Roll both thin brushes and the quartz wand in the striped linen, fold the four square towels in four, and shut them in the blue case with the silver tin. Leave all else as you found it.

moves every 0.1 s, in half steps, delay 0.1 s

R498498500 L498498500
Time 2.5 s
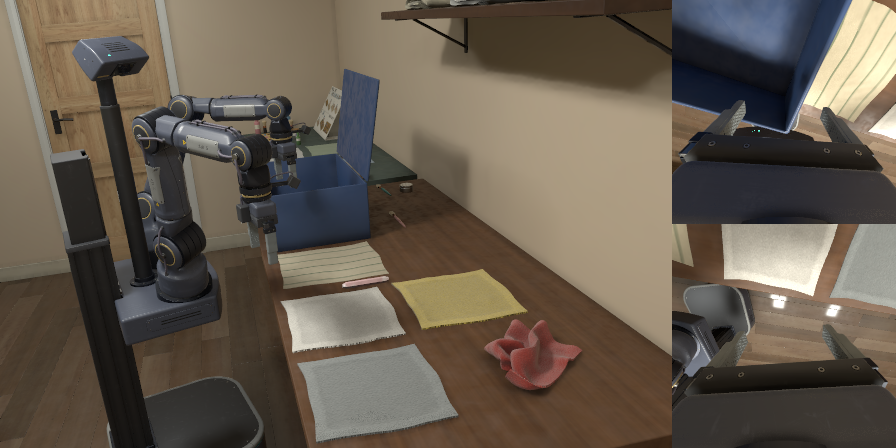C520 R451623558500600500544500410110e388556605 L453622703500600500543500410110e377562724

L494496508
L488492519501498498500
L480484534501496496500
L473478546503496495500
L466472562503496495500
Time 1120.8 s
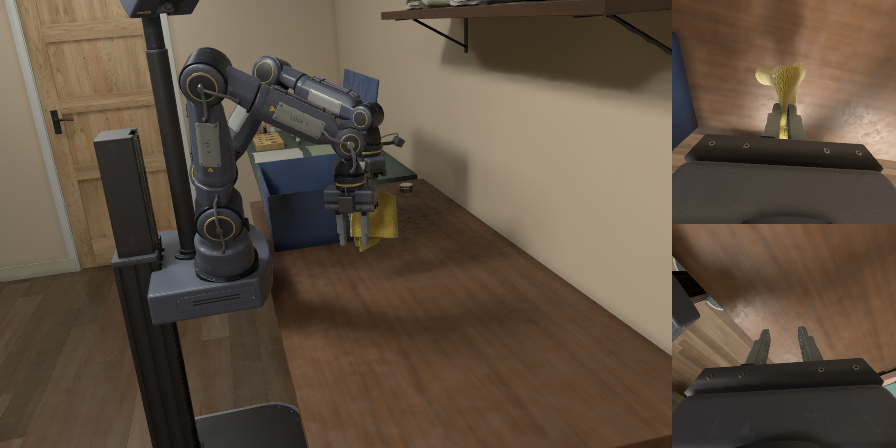C520 R502622558500600499595500470039e435523550 L516620633500600500529500404009e454535673

L477440541500504500500
L476440543500504500500
L476442543500504500500
L476442545500504502500
L476444545502506501500
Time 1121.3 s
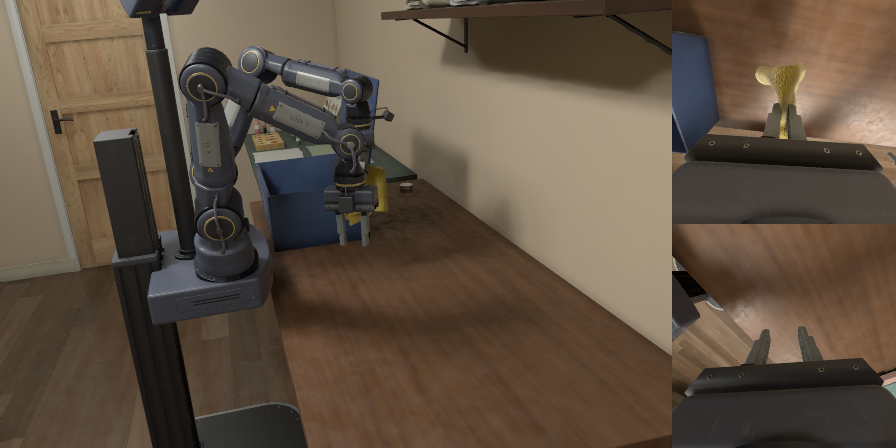C520 R502622558500600499595500470039e435523550 L511604644500600499526499403009e443529681

L477448549
L476454553500502500500
L476458562500502500500
L477462566
L477470566
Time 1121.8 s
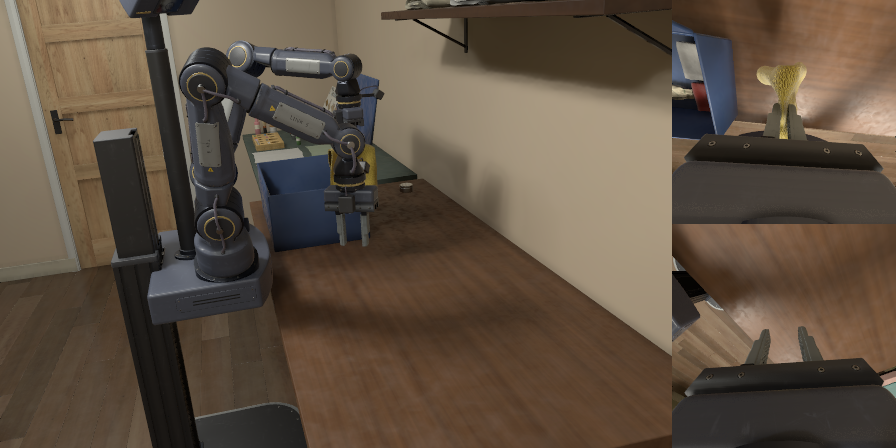C520 R502622558500600499595500470039e435523550 L505591657500600500523500403009e434525689

L477474566
L480478559
L484482550
L487486538
L490488527
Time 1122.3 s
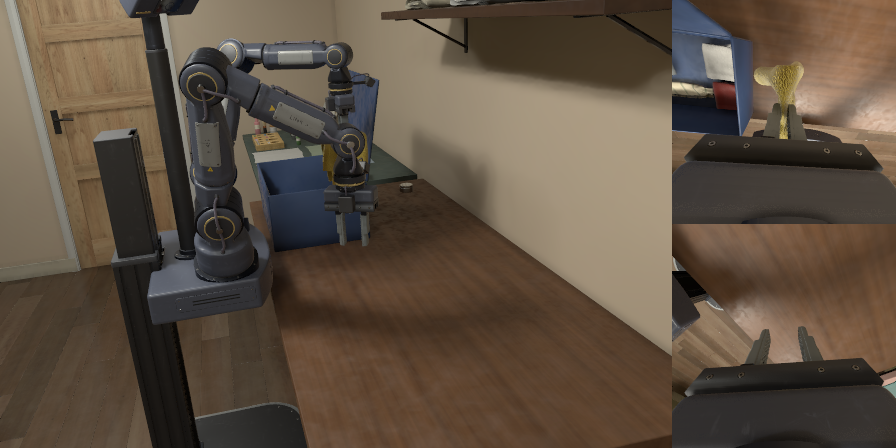C520 R502622559500600499595500470039e435523550 L501585673500600500522500403009e426524695

hold
L497496505
L498500500500502500500
hold
hold
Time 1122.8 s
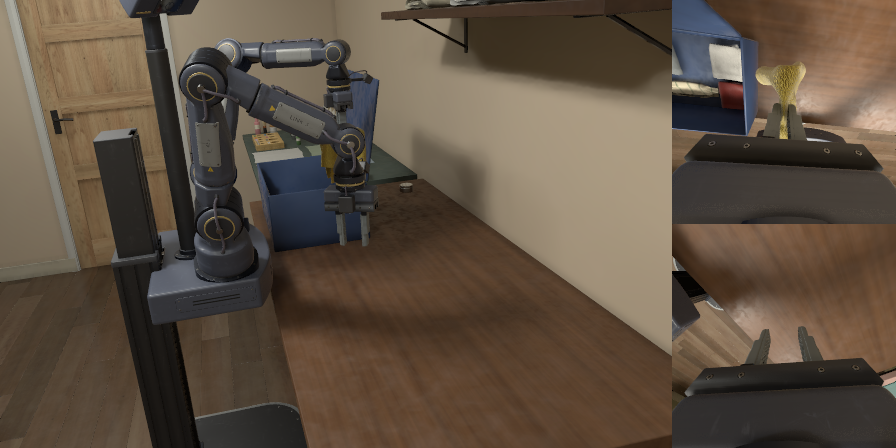C520 R502622559500600499595500470039e435523550 L500584676499600500522500402009e424523696

hold
hold
hold
hold
hold
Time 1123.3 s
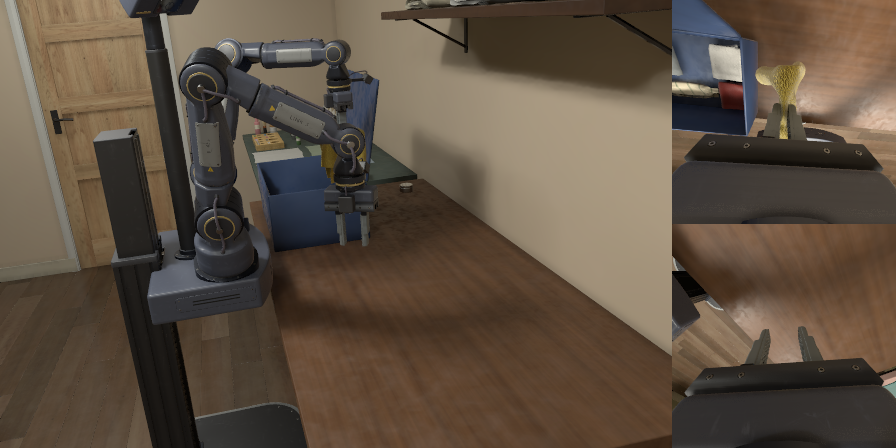C520 R502622559500600499595500470039e435523550 L500584676499600500522500402009e424524696

hold
hold
hold
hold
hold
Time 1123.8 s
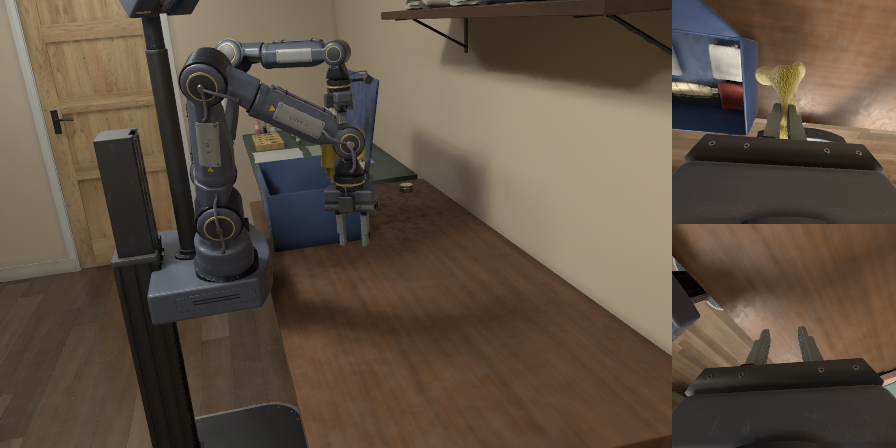C520 R502622559500600499595500470039e435523550 L500584676499600500522500402009e424524696

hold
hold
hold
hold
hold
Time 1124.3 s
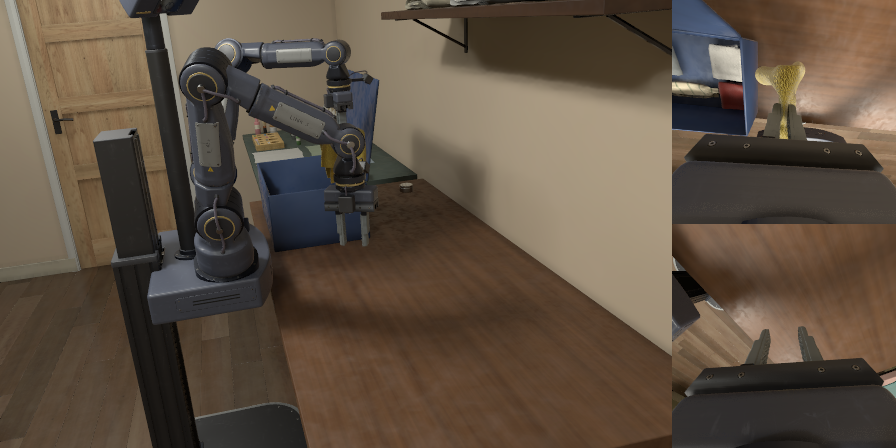C520 R502622559500600499595500470039e435523550 L500584676499600500522500402009e424524696

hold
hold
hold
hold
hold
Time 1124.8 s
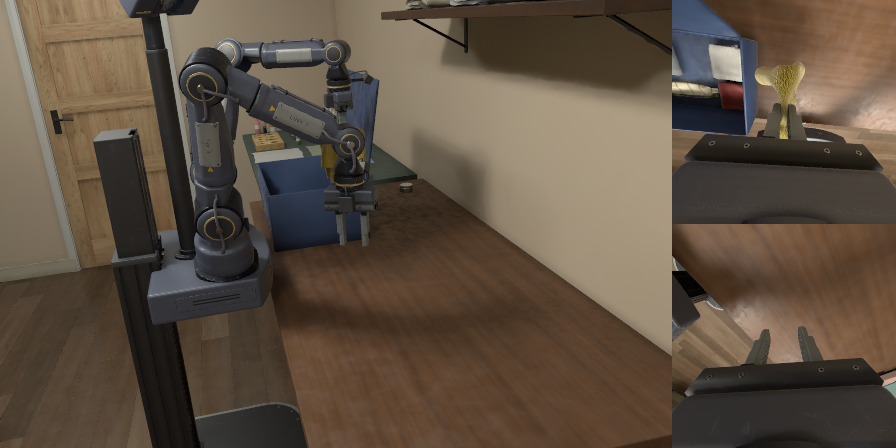C520 R502622559500600499595500470039e435523550 L500584676499600500522500402009e424524696

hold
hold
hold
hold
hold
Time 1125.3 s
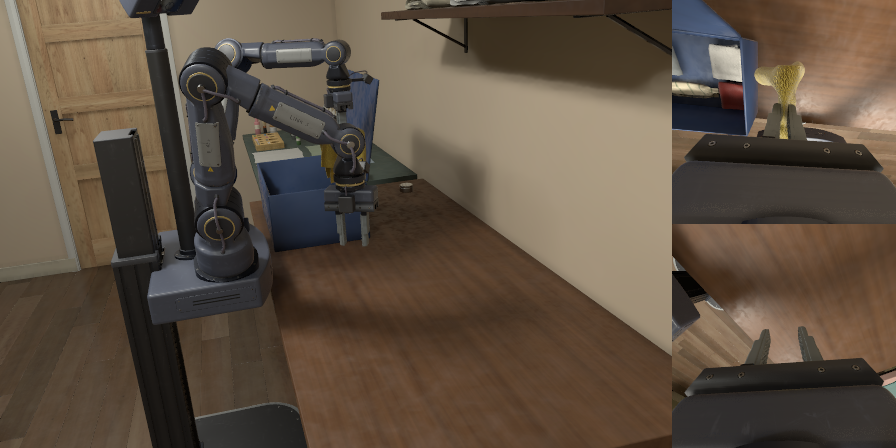C520 R502622559500600499595500470039e435523550 L500584676499600500522500402009e424524696

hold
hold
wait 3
B500503500
B500513500
B500527500
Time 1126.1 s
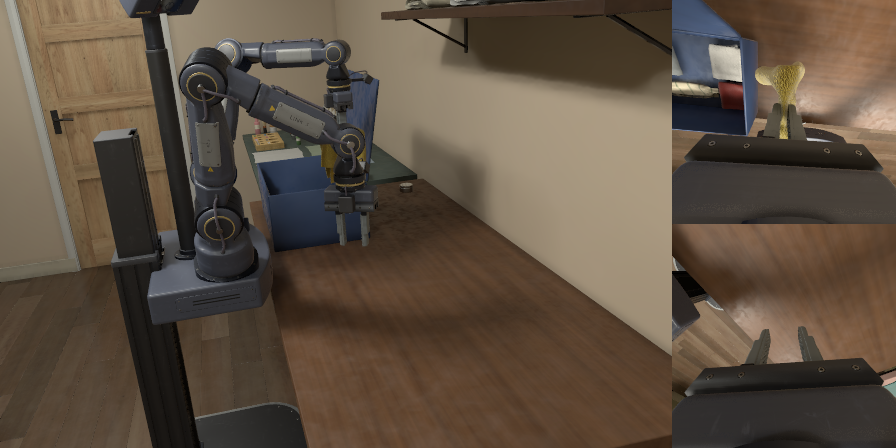C520 R502622559500600499595500470039e435523550 L500584676499600500522500402009e424524697

B499541501
B499552501
B499559501
L498498499 B499563500
B499563500
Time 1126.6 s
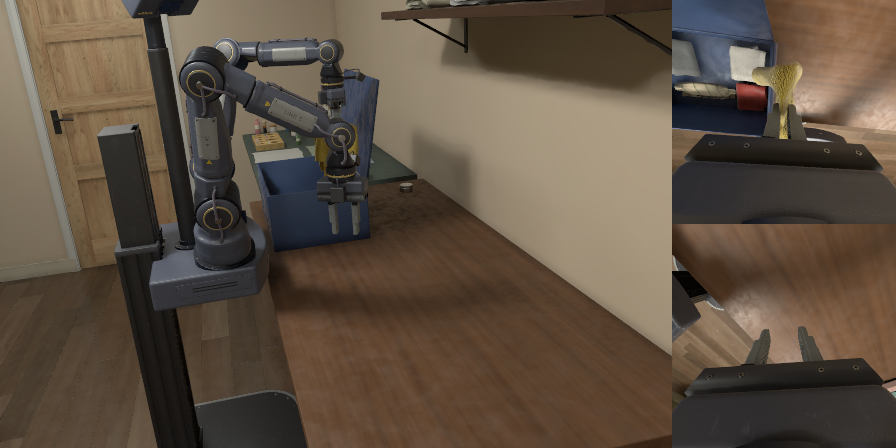C520 R497622580500600499596500470039e430523571 L495584698499600500522500402009e419523718

B499560501
B500552501
B500541501
B500529500
B499515500
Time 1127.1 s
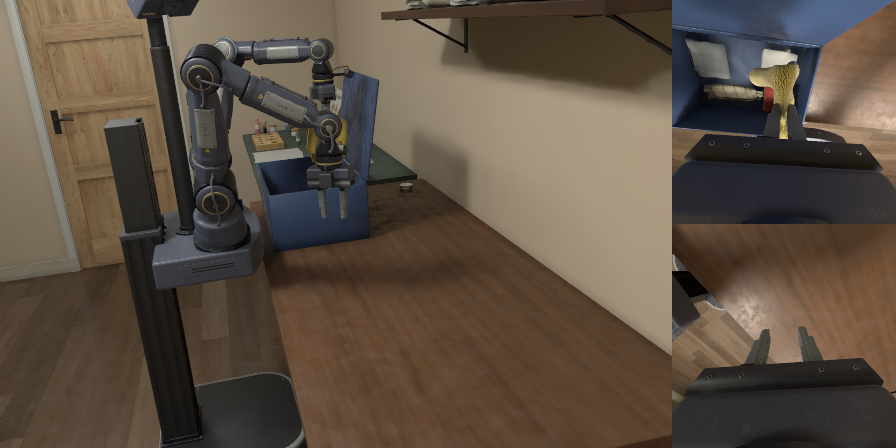C520 R490621610500600499596500471039e423523600 L488584727500600500522500403009e412523746

hold
hold
hold
hold
hold
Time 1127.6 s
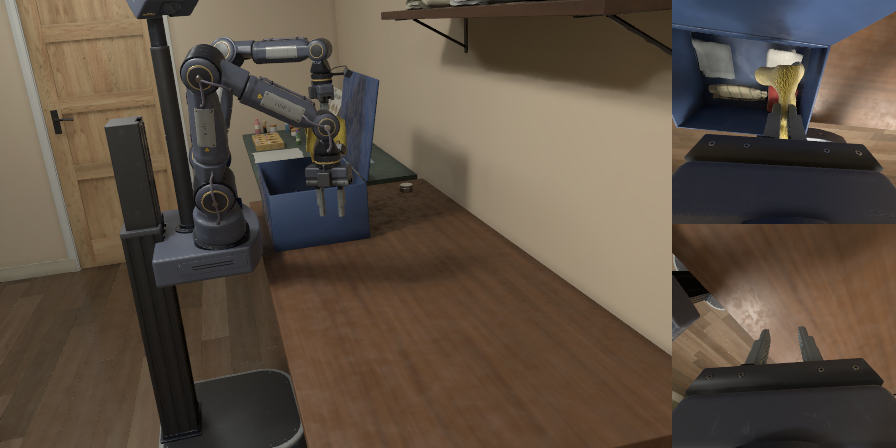C520 R489622612500600499596500471039e422523603 L487584730499600500522501402009e411523750

hold
hold
hold
hold
hold
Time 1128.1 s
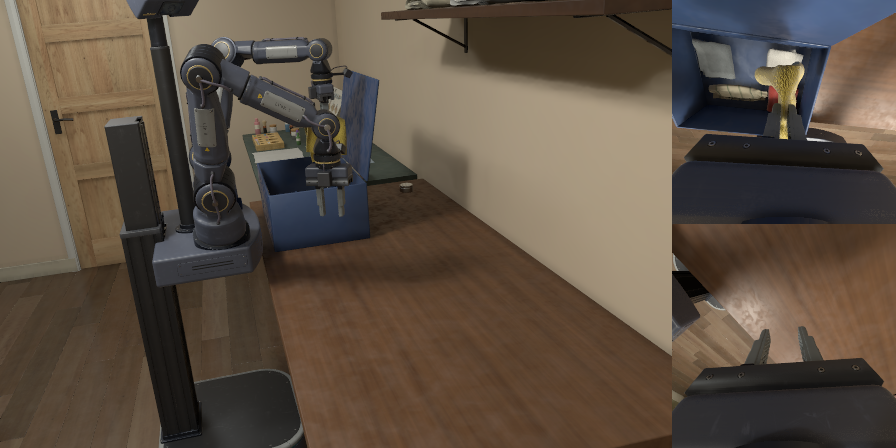C520 R489622613500600499596500471039e422523603 L487584730499600500522500403009e411523750

hold
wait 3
L498504500498500499500
L499508502493500498500
L497514505489500497500
L497520505487500497500
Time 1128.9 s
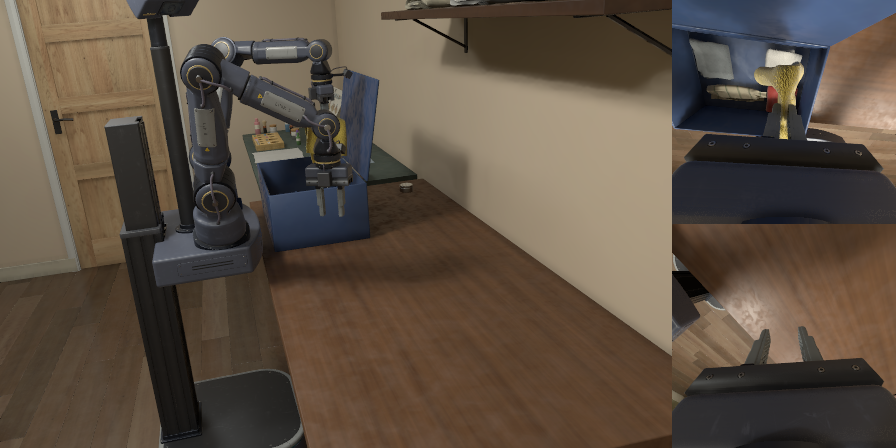C520 R489622612500600499596500471039e422523603 L487585730500600498522498403009e411524750

L499526504484502496500
L500530506480502495500
L498530507478500495500
L498530507478500495500
L500530506480500493500
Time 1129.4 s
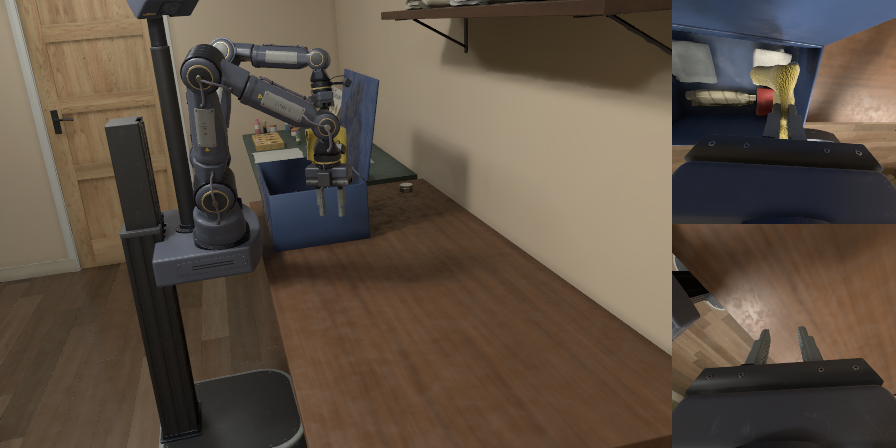C520 R489622612500600499596500471039e422523603 L487592732503599483522483404009e408524754

L500530506480500493500
L498532507478500495500
L498534507478500495500
L500536506480500495500
L498542507480500493500
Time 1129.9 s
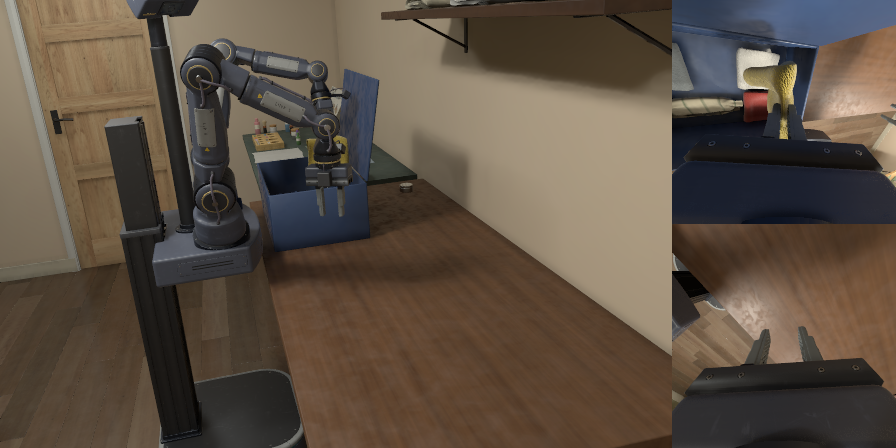C520 R489622613500600499596500471039e422523603 L487601733507593465520464409009e407525757

L498548509478500495500
L498552509478500495500
L498556509480500495500
L496558509482500494500
L496556509483500496500
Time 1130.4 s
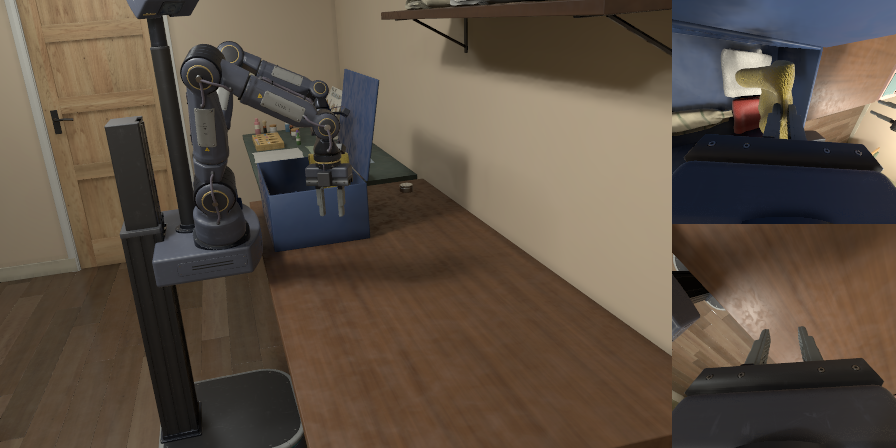C520 R489622613500600499596500471039e422523603 L488614735511585448518447417009e411528762

L496554509483500496500
L498548507484500496500
L497538505489500497500
L497528505491500498500
L497520503493500498500
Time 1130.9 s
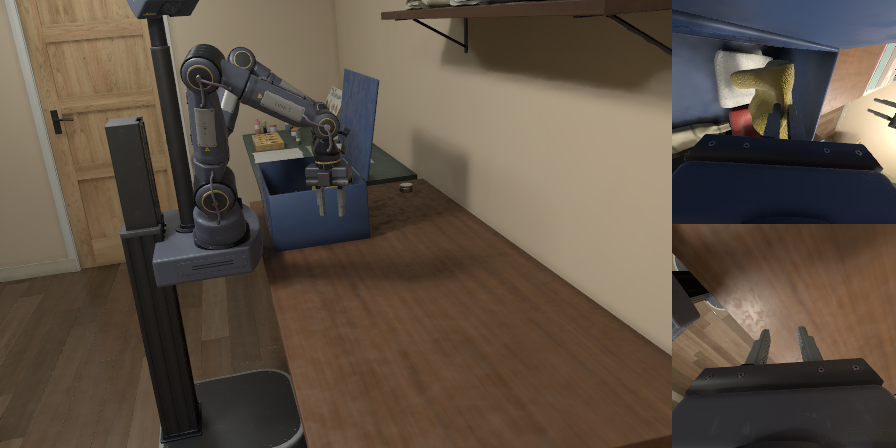C520 R489622613500600499596500471039e422523603 L487627738514577437516436425009e418533768

hold
L498502500
hold
L498498500498498500500
hold
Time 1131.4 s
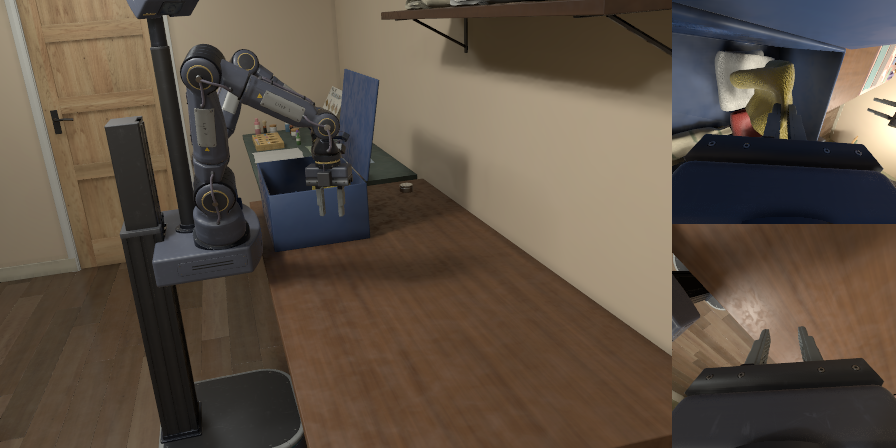C520 R489622613500600499596500471039e422523603 L487630738514575435516433427009e420535770

hold
hold
hold
hold
hold
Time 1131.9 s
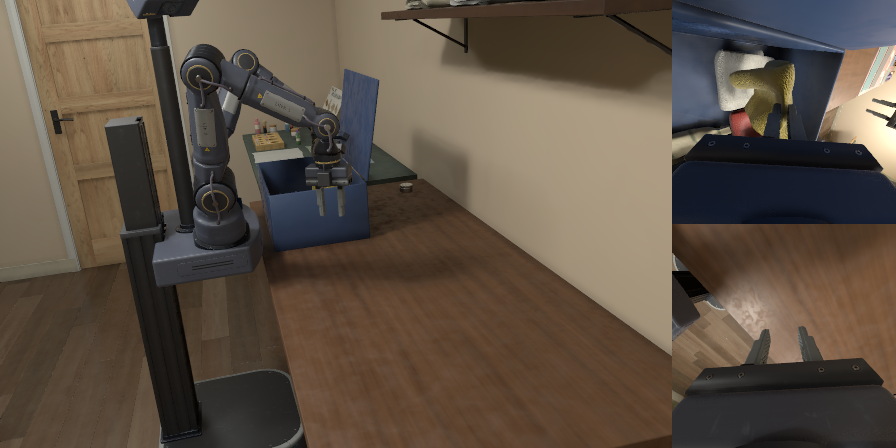C520 R489622613500600499596500471039e422523603 L487630738515574435517433428009e420535770

hold
L498504500
L499508502
L499514504
L500518506
L498524509500502500500
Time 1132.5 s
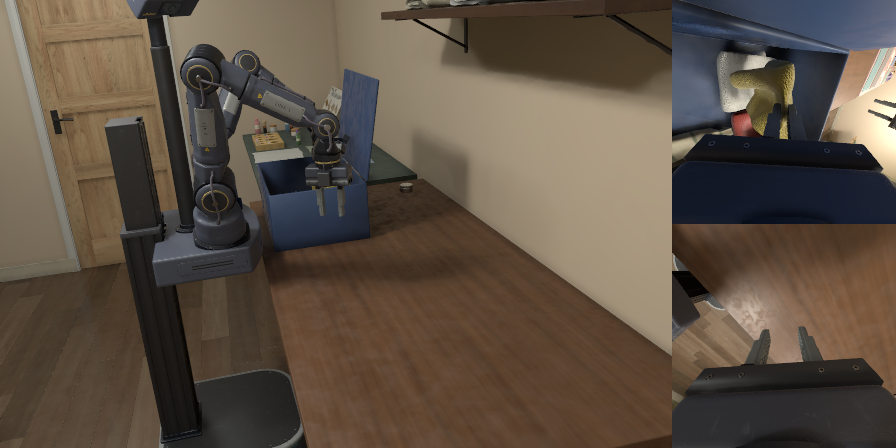C520 R489622613500600499596500471039e422523603 L487633739515574435517433428009e421536771

L497528513
L496530517
L497526519
L493524522
L492522525
